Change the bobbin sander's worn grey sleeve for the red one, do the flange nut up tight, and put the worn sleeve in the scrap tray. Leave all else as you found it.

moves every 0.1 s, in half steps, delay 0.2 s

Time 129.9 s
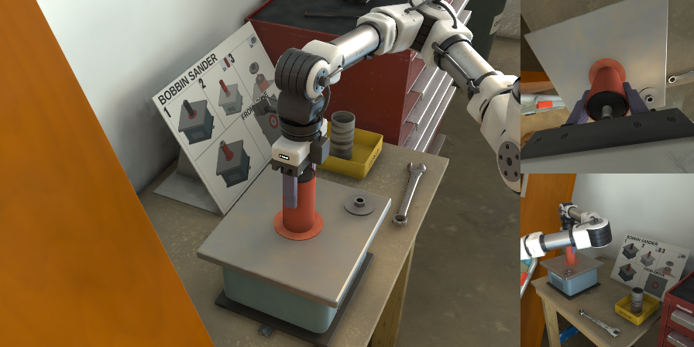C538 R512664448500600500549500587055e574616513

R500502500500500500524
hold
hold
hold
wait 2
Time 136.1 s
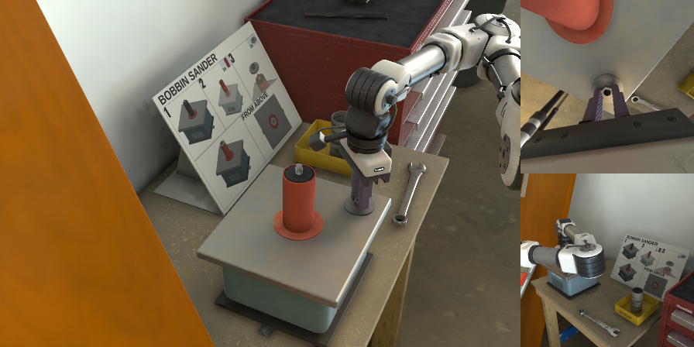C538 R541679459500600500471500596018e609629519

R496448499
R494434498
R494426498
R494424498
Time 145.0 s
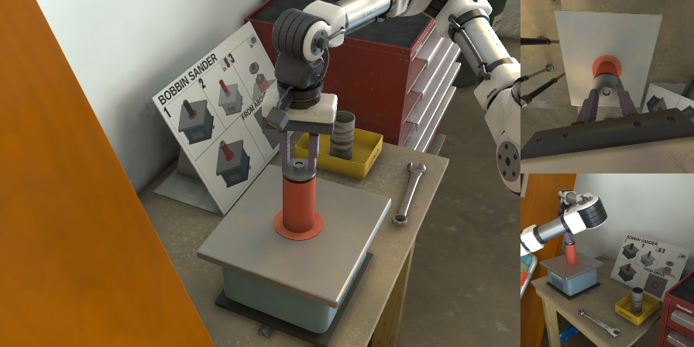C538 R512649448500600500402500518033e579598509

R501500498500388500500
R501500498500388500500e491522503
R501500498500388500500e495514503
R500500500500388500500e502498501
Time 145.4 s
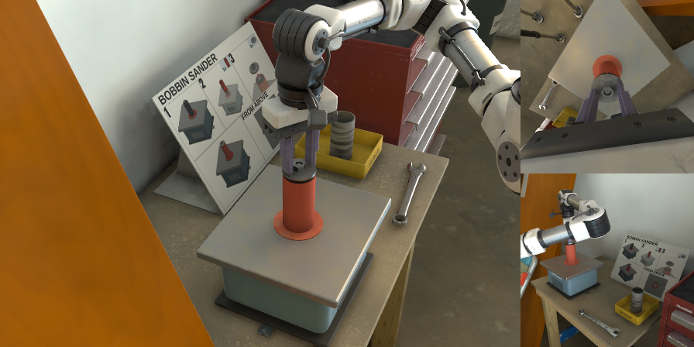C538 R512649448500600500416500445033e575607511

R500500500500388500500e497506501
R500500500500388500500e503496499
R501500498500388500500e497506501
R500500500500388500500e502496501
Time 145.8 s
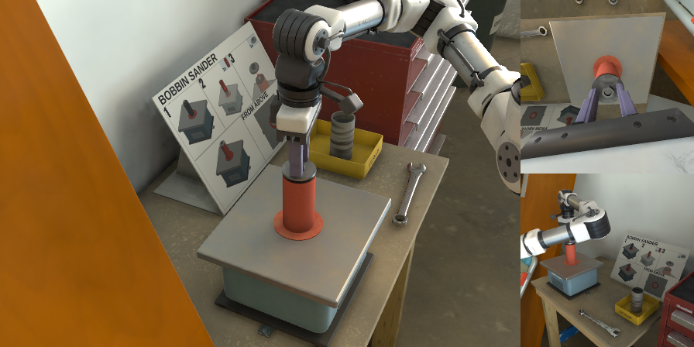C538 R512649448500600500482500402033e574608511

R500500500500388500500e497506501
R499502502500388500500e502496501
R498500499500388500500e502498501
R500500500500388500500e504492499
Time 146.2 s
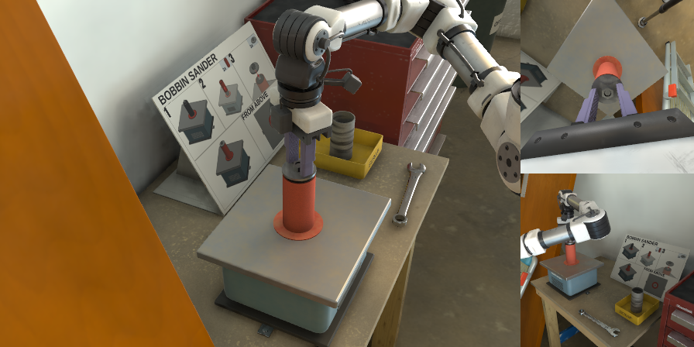C538 R512649448500600500558500419033e574608511

R500500500500388500500e500504500
R500498500500388500500e502498501
R500500500500388500500e497504501
R500500500500388500500e500498500
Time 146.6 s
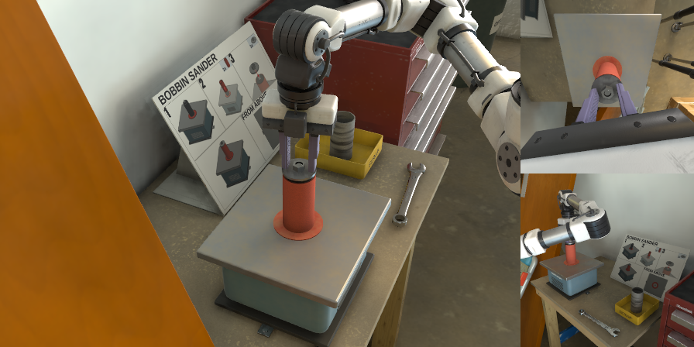C538 R512649448500600500599500486033e574608511

R500500500500388500500e497504501
R500500500500388500500e501498498
R500500500500388500500e498502499
R500500500500388500500e501498498
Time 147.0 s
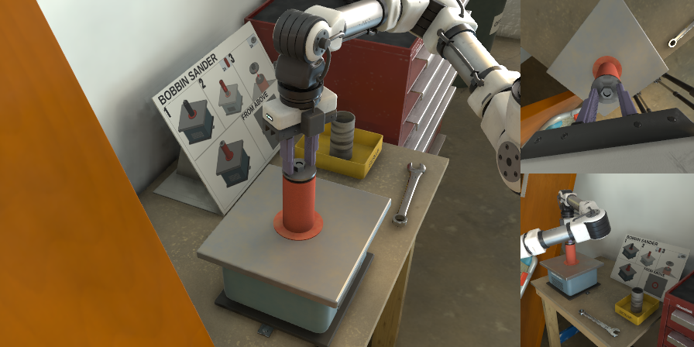C538 R512649448500600500579500562033e574608511

R498500499500388500500e498504499
R500502500500390500500e500498500
R500500500500396500500
R500500500500432500500
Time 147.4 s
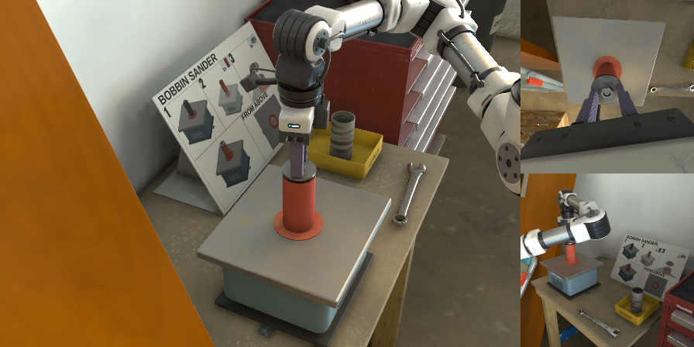C538 R512650448500600500510500599033e574609511

hold
hold
R502498501500500500467
hold
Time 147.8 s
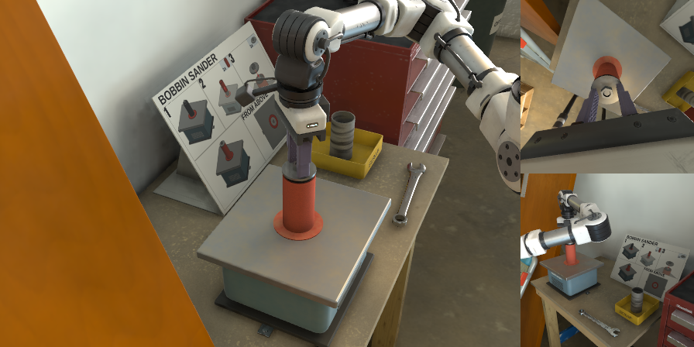C538 R512650448500600500471500596033e573611512

hold
hold
hold
hold
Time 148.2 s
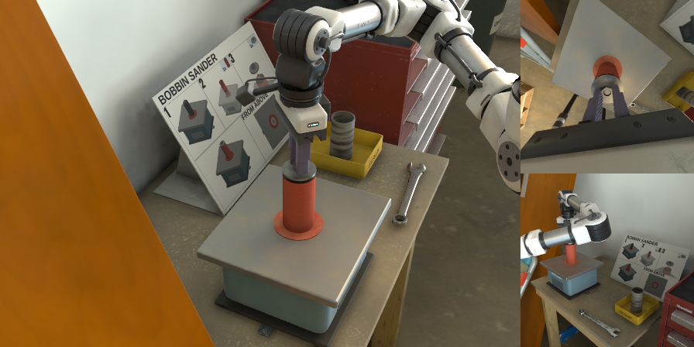C538 R512649448500600499470501596019e573611512

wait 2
R499500502502546501500e510474495
R499500502502590501500
R499502502500612500500
R499502502501612498500e521444488
R499502502501612498500e514462490
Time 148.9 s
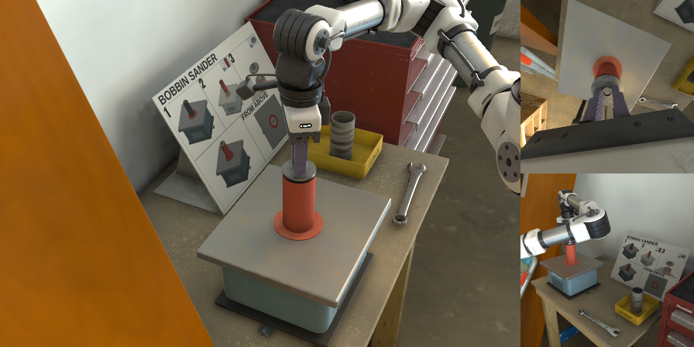C538 R512649448500600500500500600018e575607511

R500502500500614500500e508480494
R500502500500614500500e501494498
R499502502500614500500e501494498
R499502502500612500500e497506501
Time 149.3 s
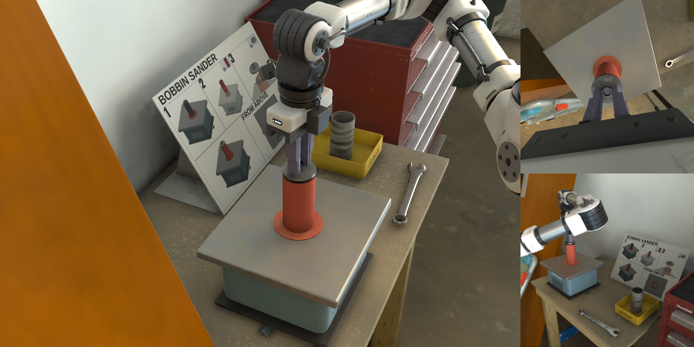C538 R512649448500600500572500569018e578600509

R499502502500612500500e500504500
R499502502500612500500e497504501
R499502502500612500500e503494499
R499502502500612500500e500498500
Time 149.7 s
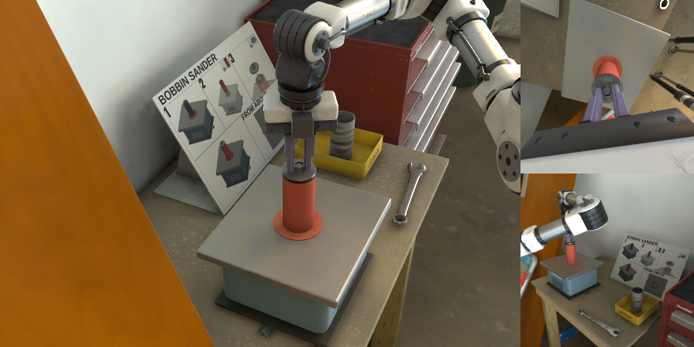C538 R512649448500600500600500496018e578599509

R499502502500612500500e499506502
R499502502500612500500e500502500
R500502500500614500500e499508502
R500502500500614500500e503496499
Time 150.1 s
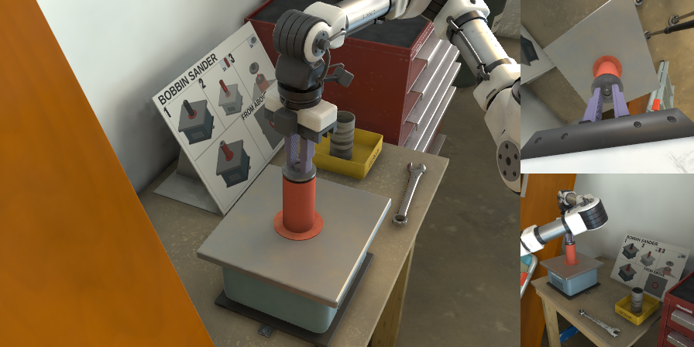C538 R512650448500600500566500425018e578599509

R500502500500612500500e499500502
R500502500500612500500e502498501
R499502502500612500500e501504503
R501502503500612500500e504496499
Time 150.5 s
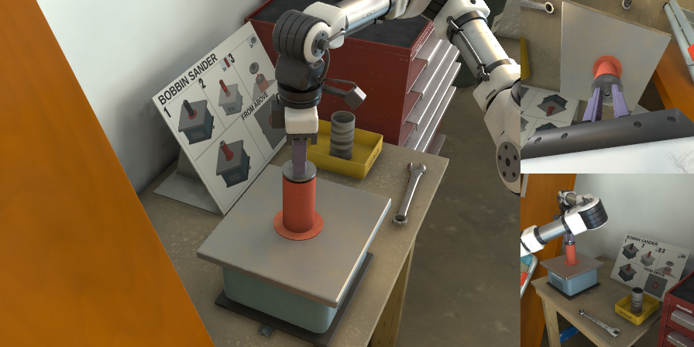C538 R512650448500600500491500400018e578599509

R501502503500612500500e504498501
R502500501500612500500e501504503
R502500501500612500500e502500501
R501500503500612500500e504498501
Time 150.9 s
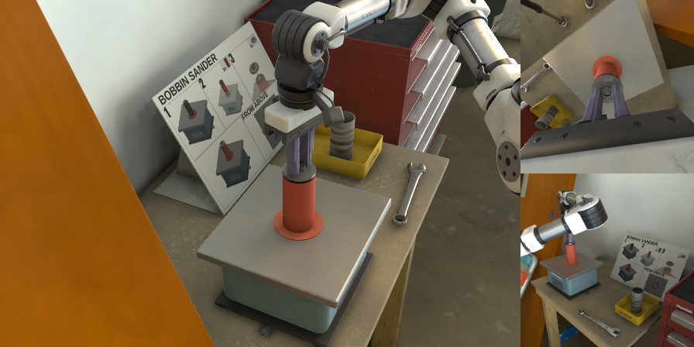C538 R512650448500600500422500437018e578599509

R501502503500606500500e504498501
R501502503500568500500
R501500503500528500500
hold
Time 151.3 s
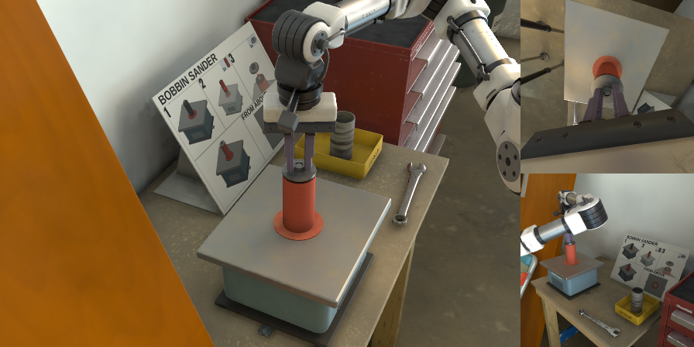C538 R512650448500600500401500511018e578599509

hold
R501500503500498500515
hold
hold
hold
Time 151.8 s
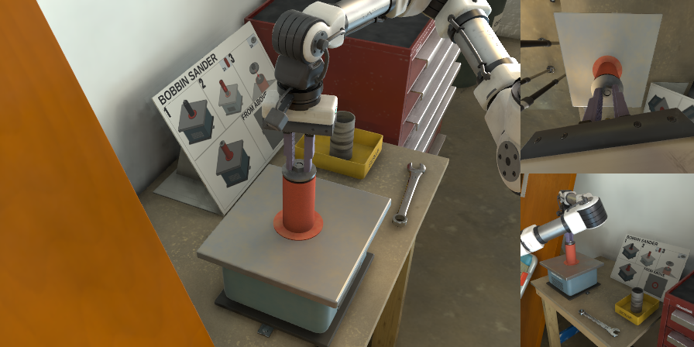C538 R512650448500600500403500523018e578598509

R500500500500492500500
R499500497500456500500
R499500497499414502500e482544511
R500500500499392502500
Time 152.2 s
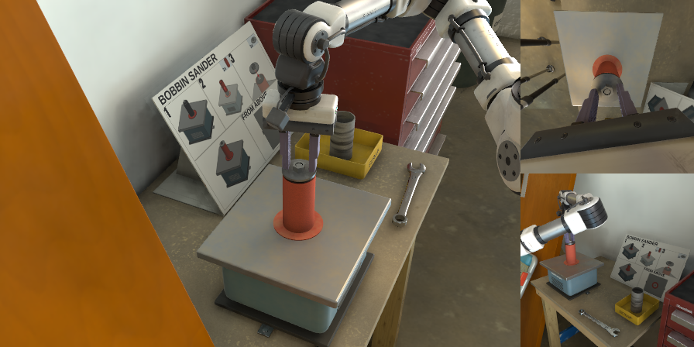C538 R513650448500600500402500521033e579598509

R500502500500388500500
R500502500500388500500e491520503
R501500498500388500500
R500498500502388501500e501496498
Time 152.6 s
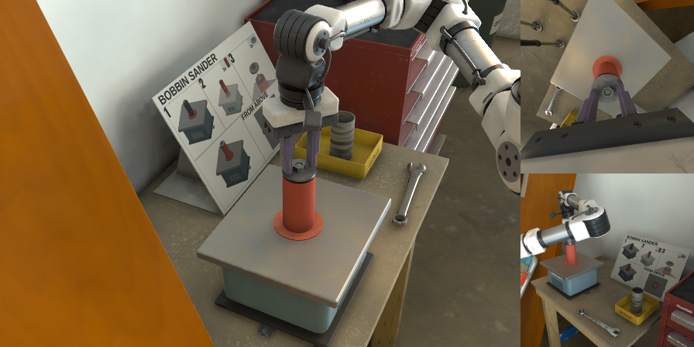C538 R512650448500600500411500454033e575607511

R500500500500388500500e498502499
R500500500500388500500e503492499
R500500500500388500500e497506501
R500502500500388500500e503496499
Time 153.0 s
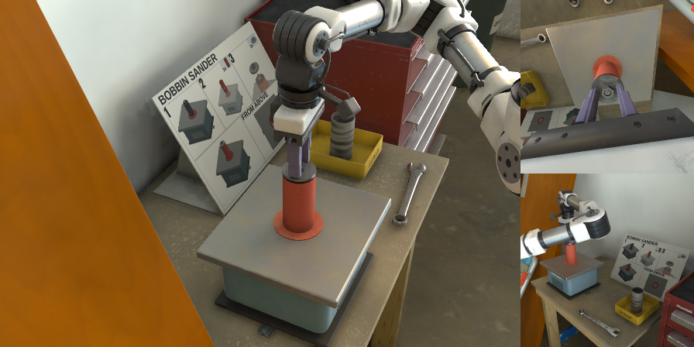C538 R512650448500600500472500404033e574608511

R498500499500388500500e497506501
R499500502500388500500e502494501
R500500500500388500500e502498501
R500500500500388500500e504492499
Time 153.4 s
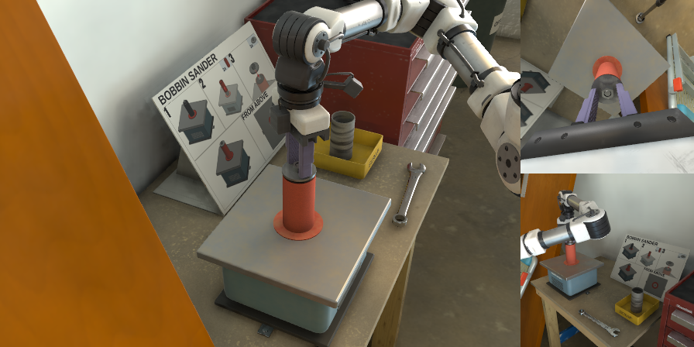C538 R512650448500600500550500413033e574609511

R500500500500388500500e500502500
R500500500500388500500e502498501
R500500500500388500500e497506501
R500500500500388500500e500498500
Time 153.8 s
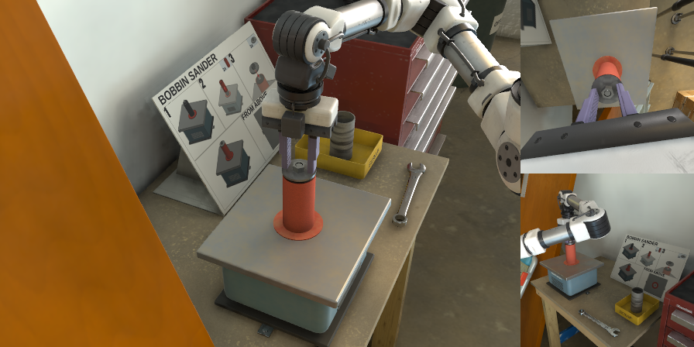C538 R512650448500600500597500476033e574608511

R500500500500388500500e500504500
R500500500500388500500e503498499
R500500500500388500500e497504501
R500500500500388500500e500496500
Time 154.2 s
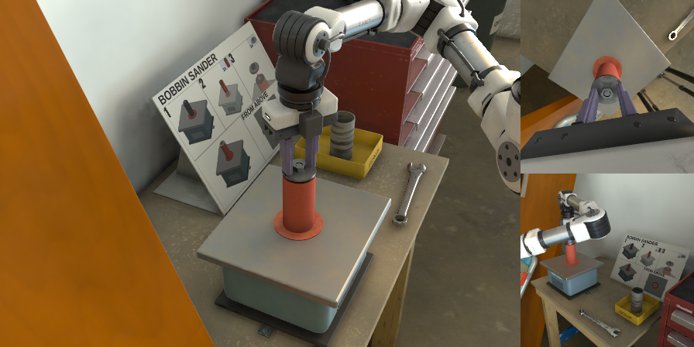C538 R512650448500600500585500553033e574608511

R501500498500388500500e498502499
R500500500500390500500e501498498
R500498500500396500500
R500500500500432500500
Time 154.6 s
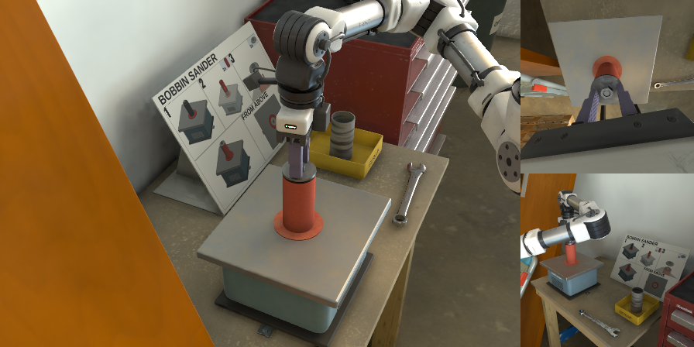C538 R512650448500600500520500598033e574609512

hold
hold
R500500500500500500467
hold
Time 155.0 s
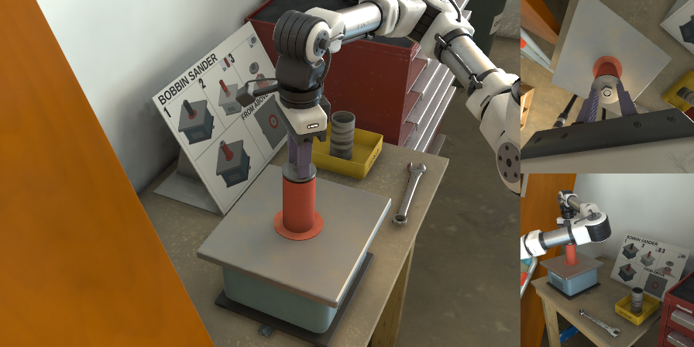C538 R512650448500600499471500596033e573611512

R499500502
hold
hold
hold
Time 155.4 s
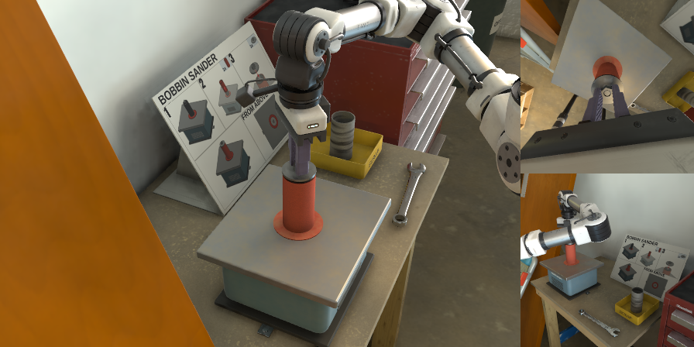C538 R512650448500600499470501596019e573611512

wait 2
R501500503502546501500e510472495
R501500503501590498500
R501500503501612498500
R501500503501614498500
R501500503501614498500e514462490
